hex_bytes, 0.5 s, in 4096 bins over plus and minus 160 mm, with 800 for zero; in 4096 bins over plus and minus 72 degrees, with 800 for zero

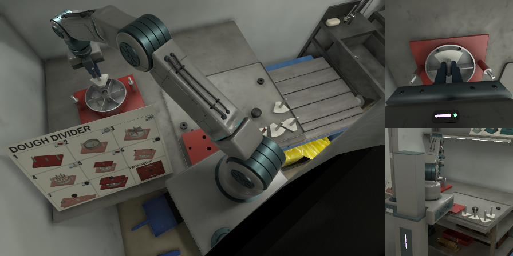R -371 675 561, 0 100 0, 91 0 41, 11. Base. Camera 809, 2 90 43, 100 -2 0

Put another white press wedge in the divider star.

7F6800867800800800FF4800800800
